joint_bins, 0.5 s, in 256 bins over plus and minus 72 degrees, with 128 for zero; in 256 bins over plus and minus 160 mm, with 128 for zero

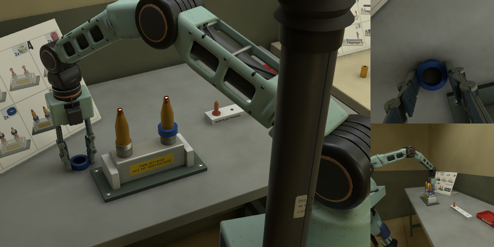R joints -35 63 5 59 -5 58 28, 544 397 23, -1 0 -100, 22 -98 0, 45. Torso joints 405. Base. Camera -476 335 775, 82 -17 -55, -21 -98 -2

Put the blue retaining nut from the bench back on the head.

133 122 137 128 121 135 90 66 128 128 128 128
